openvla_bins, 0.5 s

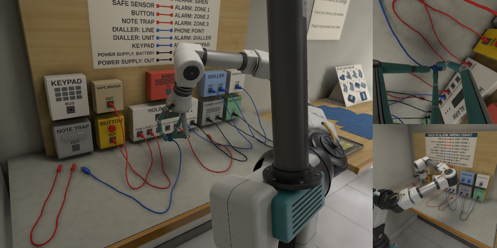R -58 51 915, -22 75 63, -46 -65 61, 17, tips 0 -19 167, 12 4 201, -10 8 201. Base. Camera 495, 5 -92 -39

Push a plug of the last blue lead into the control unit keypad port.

141 111 210 128 121 124 3 128 128 128 128 128 128 128 128 128 128 128 128
